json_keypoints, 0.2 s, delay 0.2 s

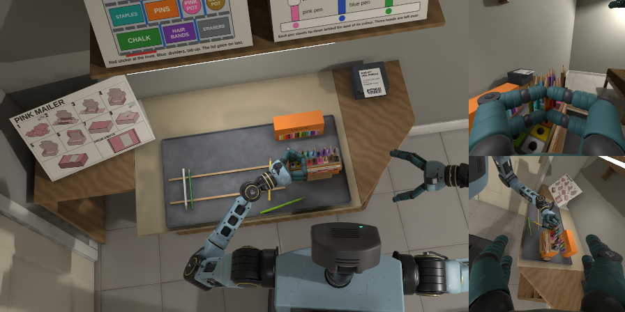R 356 -181 318, 15 88 -45, 87 10 49, 112, tips 19 -66 131, 19 66 131, -19 66 131, -19 -66 131. L 475 74 151, 56 -83 0, -83 -56 0, 0, tips 19 7 107, 19 -7 108, -19 -7 108, -19 7 108. Base. Camera -169 115 1729, 38 12 -92, 6 -99 -10
{"right": {"points": [338.5, -287.1, 371.5, 299.0, -187.7, 286.1, 413.4, -174.5, 350.0], "thumb": [18.6, -65.8, 130.7], "index": [18.6, 66.2, 130.6], "middle": [-18.6, 66.1, 131.0], "ring": [-18.6, -65.9, 131.2]}, "left": {"points": [407.6, 173.9, 150.6, 466.2, 68.7, 150.7, 482.8, 79.9, 150.7], "thumb": [18.6, 7.3, 107.4], "index": [18.6, -7.3, 107.9], "middle": [-18.6, -7.2, 107.5], "ring": [-18.6, 7.2, 107.5]}, "base": [0.0, 0.0, 0.000]}

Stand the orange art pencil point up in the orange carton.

{"right": {"points": [338.6, -286.9, 371.5, 299.0, -187.6, 286.0, 413.4, -174.3, 349.9], "index": [18.6, 66.1, 130.7], "middle": [-18.6, 66.4, 130.8], "ring": [-18.6, -66.3, 130.6]}, "left": {"points": [407.6, 174.0, 149.0, 466.2, 68.8, 148.6, 482.8, 80.0, 148.6], "thumb": [18.5, 7.2, 106.9], "index": [18.6, -6.8, 107.9], "middle": [-18.6, -6.2, 106.0], "ring": [-18.6, 5.7, 106.0]}, "base": [0.0, -0.1, 0.000]}
